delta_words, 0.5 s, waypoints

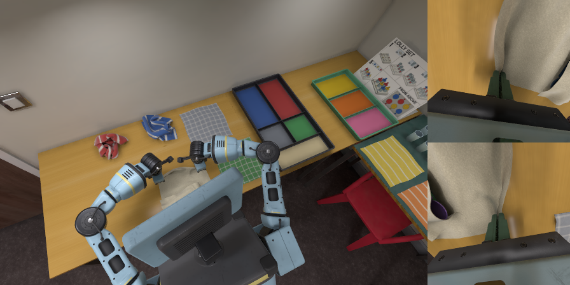R -39 1110 430, -1 100 0, -41 -1 91, 2. L -235 1110 367, 0 100 0, 40 0 -92, 3. Base. Camera 1943, 4 89 46, 100 -4 0

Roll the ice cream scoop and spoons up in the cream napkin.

R right 2 down 4 near 4 tipnear 1 close 1 L right 1 down 4 near 4 tipaway 0 open 1 B500500500
